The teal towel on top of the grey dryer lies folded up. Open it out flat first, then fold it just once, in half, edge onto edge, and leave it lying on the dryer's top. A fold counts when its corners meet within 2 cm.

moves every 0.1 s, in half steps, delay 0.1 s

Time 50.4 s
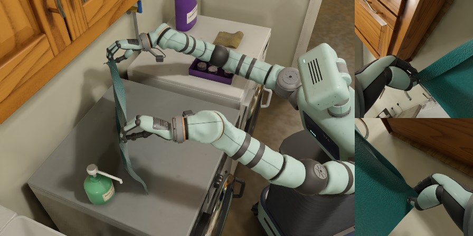C545 R441658481430568479435427480000t514537602i516549605m504548603e541686526 L467642378421561494561579505000t515460602i519449606m504456603e582666364

R502494499
L508496500501500504500
hold
hold
hold
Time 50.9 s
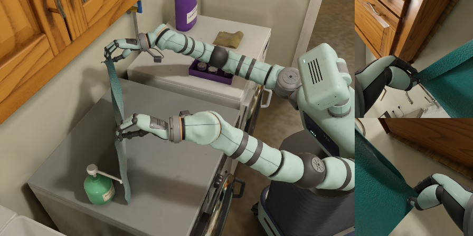C545 R440657481429567479436426481000t514537602i516549605m504548603e540686524 L466640377419559494559581505000t515460602i519449606m504456602e581665368

hold
hold
hold
hold
hold
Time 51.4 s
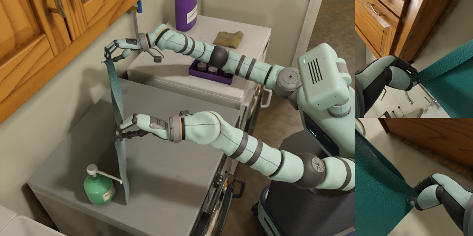C545 R440657481429567479436426481000t514537602i516549605m504548603e540686524 L466640377419559494559581505000t515460602i519449606m504456602e581665368

hold
hold
hold
hold
hold
